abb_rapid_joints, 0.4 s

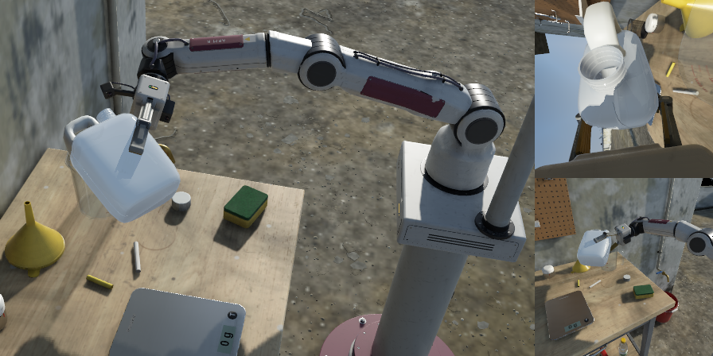R joints -11 67 31 -103 -81 -22, 708 400 210, -6 97 -25, 28 -22 -93, 90. Camera 386 1376 1033, 5 -77 -64, -99 -14 9
MoveAbsJ [-10.6,67.4,31.4,-103.1,-81.1,-22.4], vmax, fine, tool0;
g_MoveTo 90.1;

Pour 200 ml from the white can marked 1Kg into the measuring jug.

MoveAbsJ [-10.5,68.2,30.3,-101.9,-81.3,-21.8], vmax, fine, tool0;
g_MoveTo 77.7;
